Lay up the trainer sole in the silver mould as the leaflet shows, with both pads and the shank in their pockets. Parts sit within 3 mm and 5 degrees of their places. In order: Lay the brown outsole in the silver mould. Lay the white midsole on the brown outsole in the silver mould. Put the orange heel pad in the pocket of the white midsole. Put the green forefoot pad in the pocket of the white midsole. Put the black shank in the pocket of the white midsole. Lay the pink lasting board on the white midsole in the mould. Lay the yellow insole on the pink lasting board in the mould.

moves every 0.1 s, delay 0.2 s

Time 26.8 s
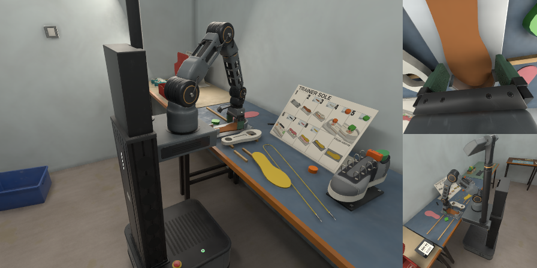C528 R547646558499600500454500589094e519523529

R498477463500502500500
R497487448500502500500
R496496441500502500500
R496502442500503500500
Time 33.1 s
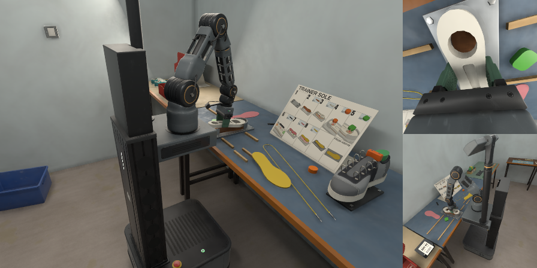C528 R528642547487599494459500591056e510515524

R502503501501500498500
R502504501502499497500
R501504501502499497500
R501504501502499497500
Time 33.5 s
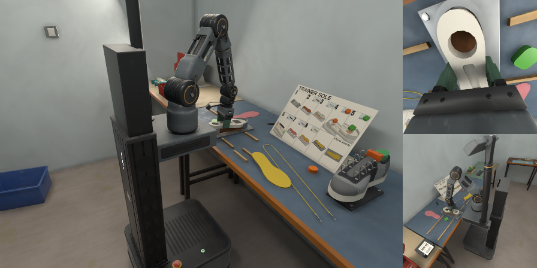C528 R529643547490599495460500592056e511515525

hold
hold
hold
R500502501501499498500
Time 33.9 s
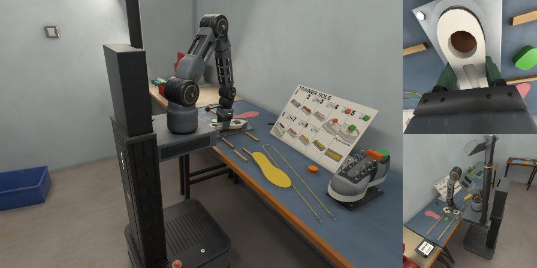C528 R529644547493600497460499592056e511516526

R500505501502499496500
R500507501503499495500
R500506501502499496500
R500505500501499497500
R500504500501499499515
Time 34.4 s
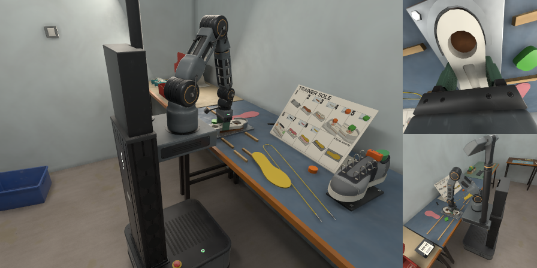C528 R529646547497600500460499592056e511516527

R500502501500499500512
hold
hold
hold
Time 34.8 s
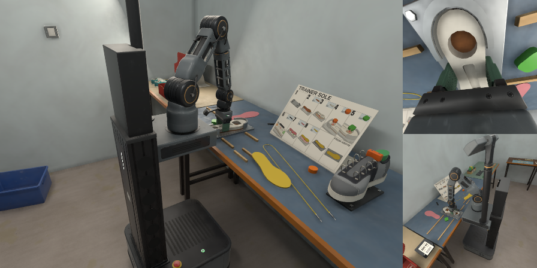C528 R529648547500600501460499591056e512517527

R500500500501500500500
hold
hold
R500491499
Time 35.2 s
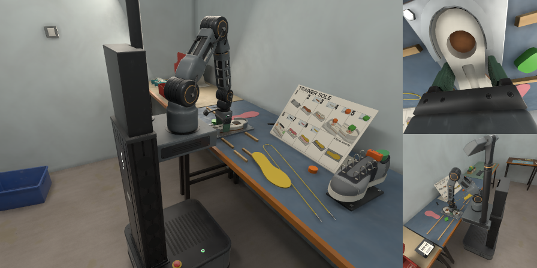C528 R529648547500600501459499591068e512517528

R500482499
R505473494
R512470487499500500489
R526476473499501500500
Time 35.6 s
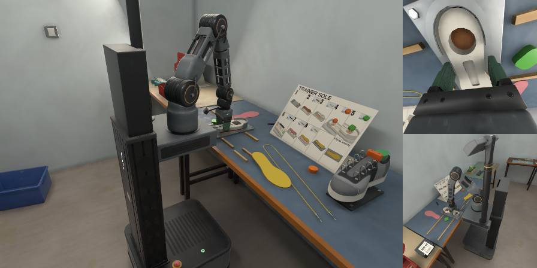C528 R529644547500600502459498591068e510515525

R539486460500502500500
R546495451500502500500
R548499448499502500500
R549500448
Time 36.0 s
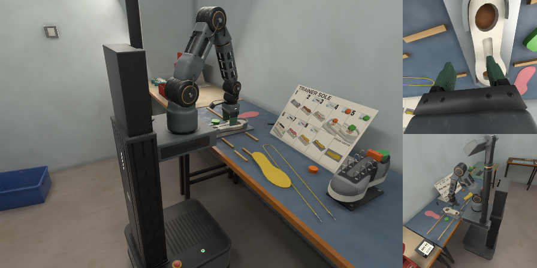C528 R539634537500600502460498592058e509509513

R549501449499502499500
R550502449499502499500
R552502447499502500500
R552502447499502500500
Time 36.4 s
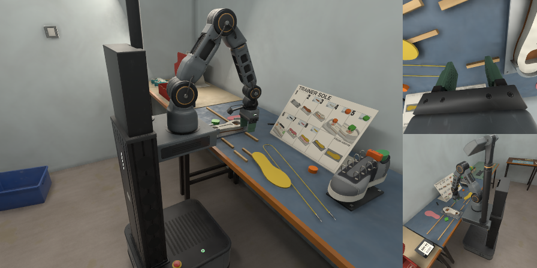C528 R560634515500600502463498593057e519511502

R550503447
R549502447499502499500
R549501447
R549500446499502500500
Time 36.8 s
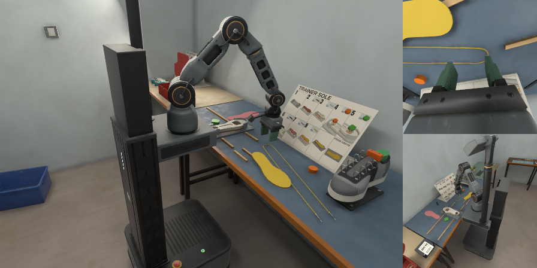C528 R581634493500600501465499594057e529518491

R549500446499502500500
R549502448499502499500
R545507454
R534516466
